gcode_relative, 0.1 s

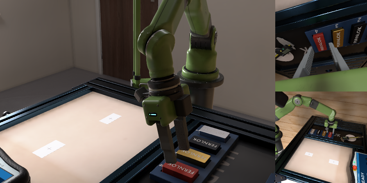R 500 -214 53, 17 19 -97, -73 68 0, 47. Camera 1041 -376 431, -91 13 -39, 14 99 0

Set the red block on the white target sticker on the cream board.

G91 G1 X-0.2 Y0.0 Z-0.7
